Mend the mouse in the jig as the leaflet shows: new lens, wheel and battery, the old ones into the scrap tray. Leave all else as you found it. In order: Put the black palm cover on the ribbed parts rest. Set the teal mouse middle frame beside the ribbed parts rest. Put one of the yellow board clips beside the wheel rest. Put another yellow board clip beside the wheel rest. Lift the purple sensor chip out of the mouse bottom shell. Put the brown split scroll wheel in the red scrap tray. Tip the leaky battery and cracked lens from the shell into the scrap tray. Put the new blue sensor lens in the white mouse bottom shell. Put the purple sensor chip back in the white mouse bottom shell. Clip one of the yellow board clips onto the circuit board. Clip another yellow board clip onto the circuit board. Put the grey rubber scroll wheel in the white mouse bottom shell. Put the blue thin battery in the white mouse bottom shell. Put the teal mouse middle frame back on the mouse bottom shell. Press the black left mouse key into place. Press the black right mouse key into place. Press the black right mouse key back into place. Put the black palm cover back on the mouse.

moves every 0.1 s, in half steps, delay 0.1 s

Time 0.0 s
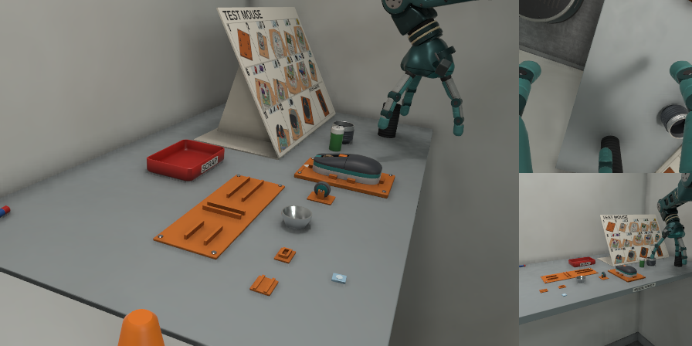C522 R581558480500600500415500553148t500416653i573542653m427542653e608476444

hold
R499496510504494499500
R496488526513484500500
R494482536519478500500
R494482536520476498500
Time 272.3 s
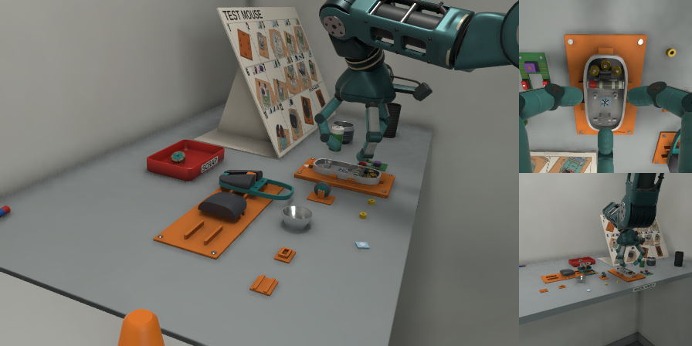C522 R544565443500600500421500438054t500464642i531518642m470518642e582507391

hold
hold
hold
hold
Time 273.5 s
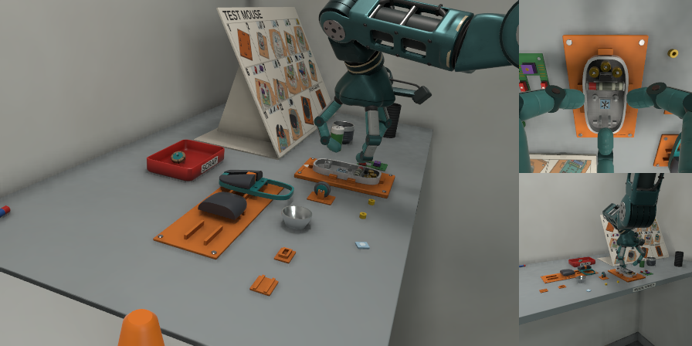C522 R544567443500600500421500438050t500467639i529517640m471516639e582507391

R500512500t500501498i499500498m500500498
R500512500t500500499i499499499m501499499
R500512500t500503498i497498498m503498498
R500512500t500499500i501501499m499500499
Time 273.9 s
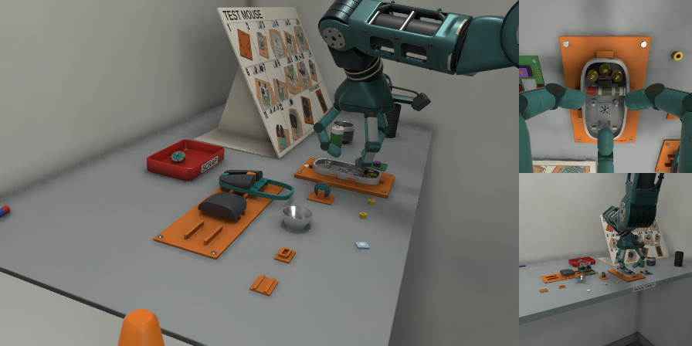C522 R545569443500600500421500438047t500468638i527516637m473516637e582507391

R500510500t500499499
R500506500t500499499
hold
hold
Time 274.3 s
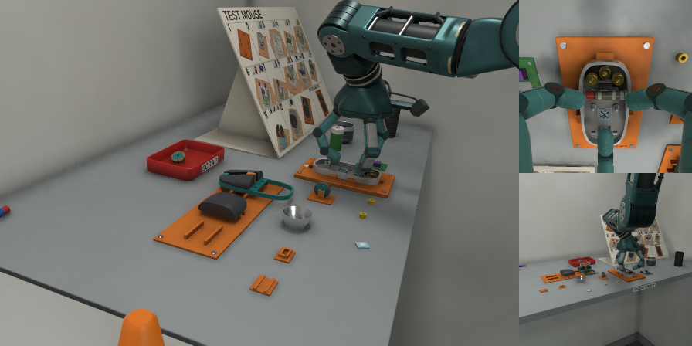C522 R545572443500600500421500438048t500467637i528516637m472516636e582507391

hold
hold
hold
hold
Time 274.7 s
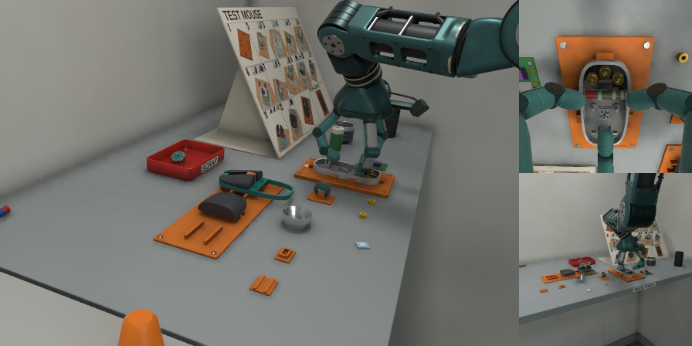C522 R545572443500600500421500438048t500468637i528516637m472516636e582507391

hold
hold
hold
hold
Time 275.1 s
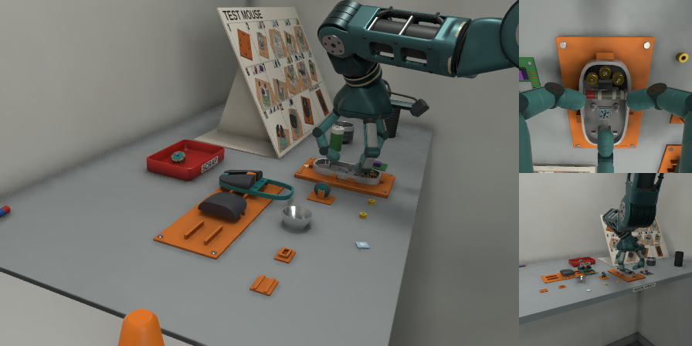C522 R545572443500600500421500438048t500468637i528516637m472516636e582507391

hold
hold
R500502500501500504500
R500506500502502507500
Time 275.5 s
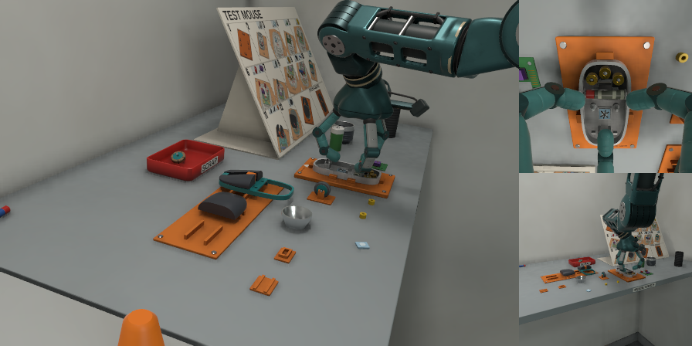C522 R545572443500600500421500438048t500468637i528516637m472516636e582507391

R500506500504502508500
R503506499504500508500
hold
R501504498499500502500
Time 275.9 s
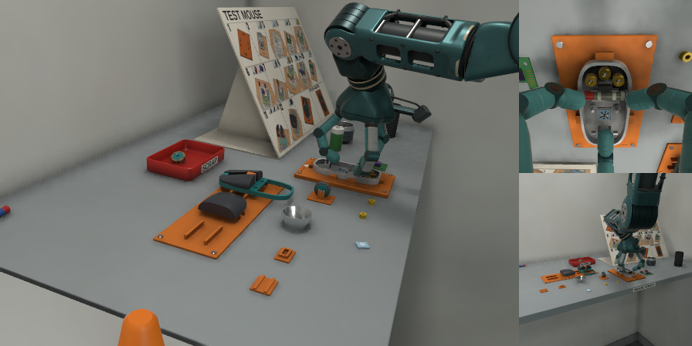C522 R544573443495600502421497439048t500468637i528516637m472516636e584508389

R499504497
R498504499
hold
R500502500
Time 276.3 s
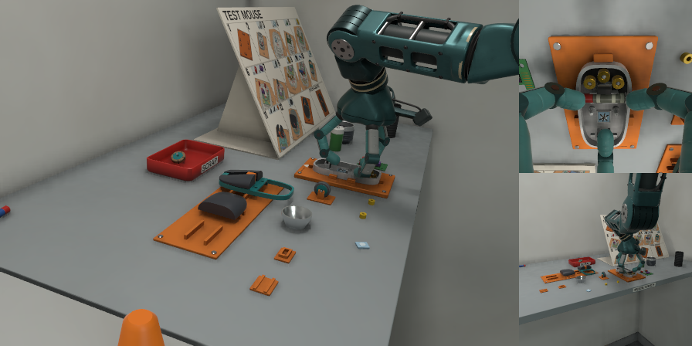C522 R544574443494600502421496439048t500468637i528516637m472516636e584508389

hold
hold
hold
R498500499
R500498500
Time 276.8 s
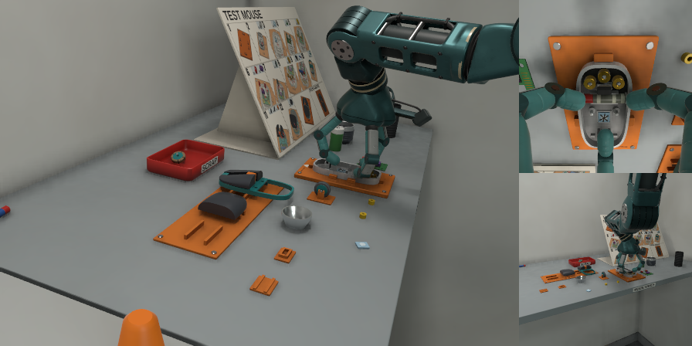C522 R544574443494600502421497439048t500468636i528516636m472516636e584508389

R499496502
R501498503
R501500503
R499504502
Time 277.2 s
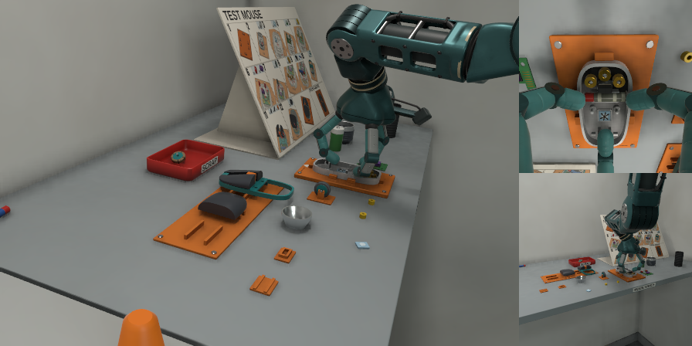C522 R544573443494600502421496439048t500468637i528516636m472516636e584508389

hold
R500502500
hold
hold
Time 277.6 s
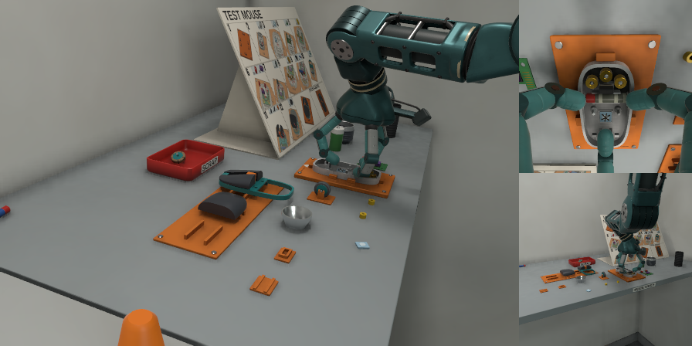C522 R544574443494600502421496439048t500468636i528516636m472516636e584508390

hold
R500502500503500499500
R500502500504500499500t500499500
hold
R500502500
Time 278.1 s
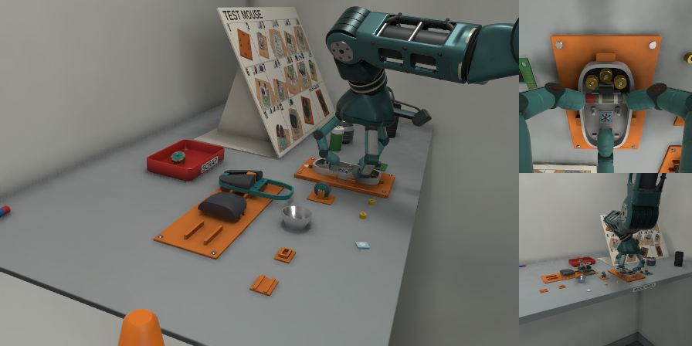C522 R544574443495600504421498439048t500468636i528516636m472516636e584508389

Ri500500501
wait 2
Rt500505500i496498501m504498500
hold
Rm504498500
Rt500498500i501500500m504498500
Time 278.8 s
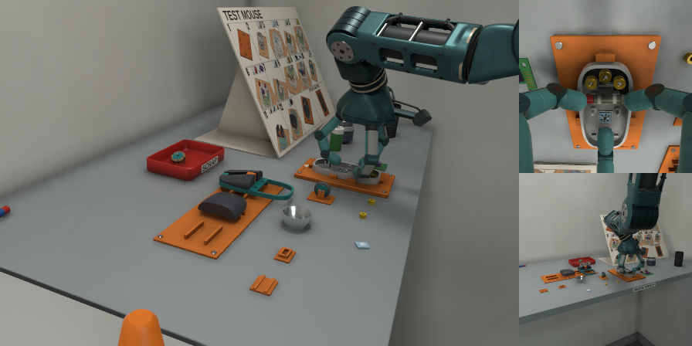C522 R544574443494600504421498439043t500470637i526515637m475514636e584508389

Rm504498500
Rm504498500
Rm504498500
Rm504498500
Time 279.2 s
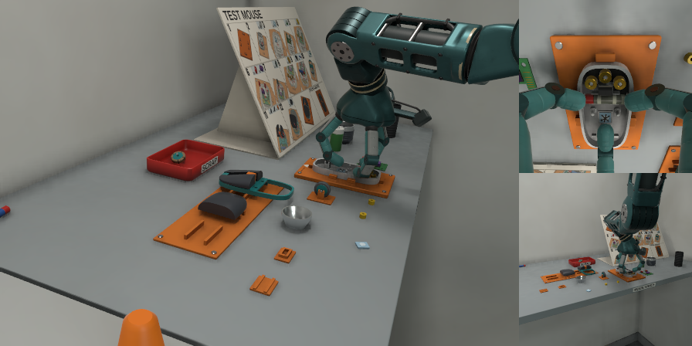C522 R544574443495600504421498439041t500468636i527515636m479512636e584508389

Rm504498500
Rm504498500
R500500500m504498500
Rm504498500
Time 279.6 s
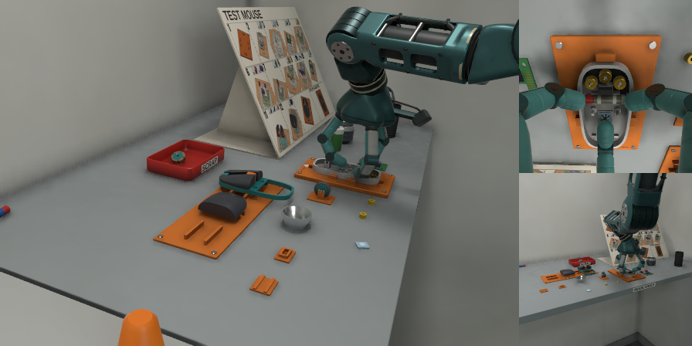C522 R544574443494600504421498439038t500468636i527515636m484509636e584508389

R500498500m504498500
R500496500m504498500
R500494500m504498500
R500494500m504498500
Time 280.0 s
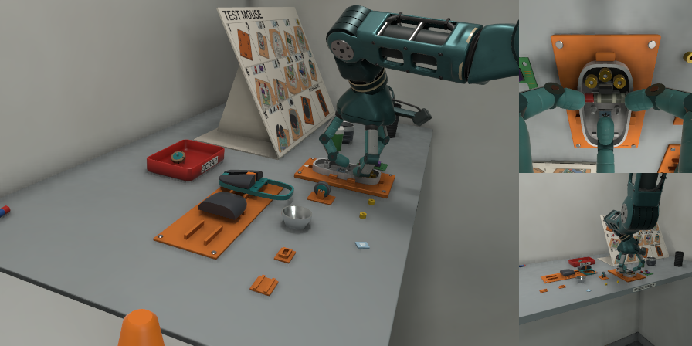C522 R544573443494600504421498439035t500468637i527516636m488507636e584508389

Rm504498500
R500498500m504498500
Rm504497500
Rt500500501m502499500
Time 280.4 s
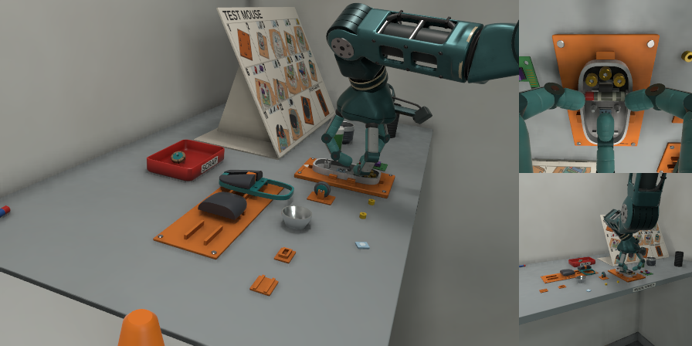C522 R544573443494600504421498439032t500467637i527516636m492504637e585508389

Rt500502499i497498499m502499498
Rt500502499i498499500m502499500
Rt500504499i496498500
Rt500503500i496498501
Ri496498500
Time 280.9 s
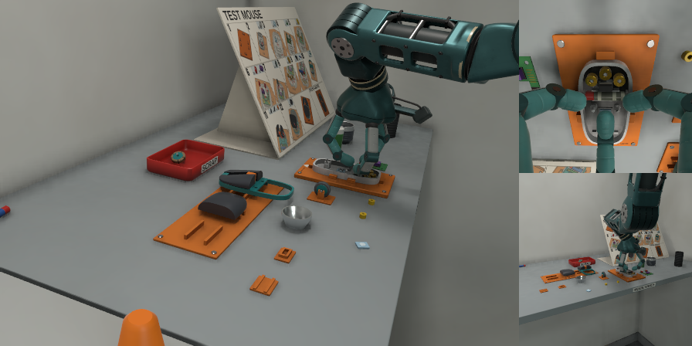C522 R544572443494600504421498439026t500470636i525514636m495503636e585508389

Ri496498500
Ri496497500
Rt500495501i496498500
Ri496498500
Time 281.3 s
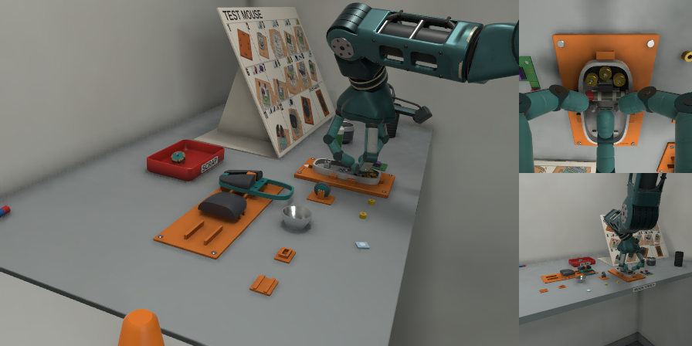C522 R544572443494600504421498439021t500472636i520512636m496502637e585508389

Rt500496501i496497500
Ri496498500
Ri496497500
Ri496497500
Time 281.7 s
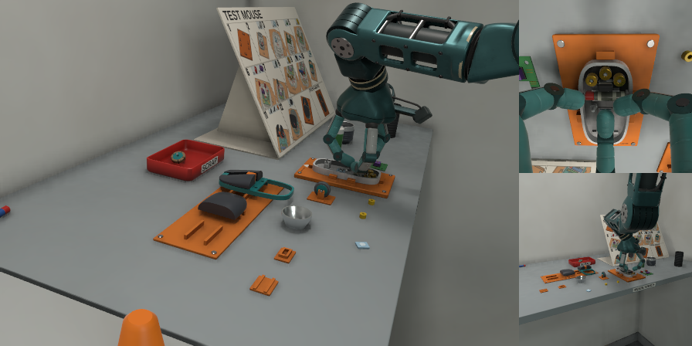C522 R544572443494600504421498439020t500467637i515509637m496502637e585508389

Ri496497500
Ri496497500
Ri495497500
Ri495497500
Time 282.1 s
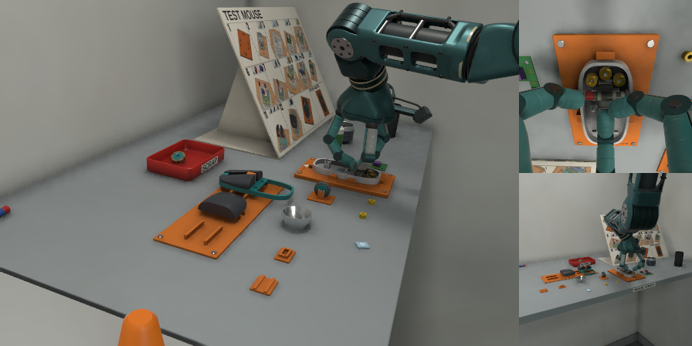C522 R544573443494600504421498439017t500467638i511506637m496502637e585508389

Ri495497500
Ri498499498m502499499
Rt500503499i496497495m505497496
Rt500502499i496498498m501499499
Rt500504499
hold
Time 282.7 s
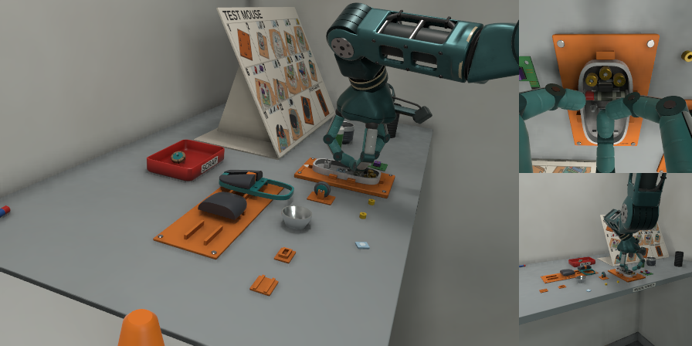C522 R544573443494600504421498439014t500469637i508505638m495503637e585508389

hold
Ri496498498
hold
Rt500496502i497498497m502499498
Rt500498501i494497495m505497496
Rt500499500i493496494m506497495
Rt500501499i494496495
hold
Rt500501500m505497496
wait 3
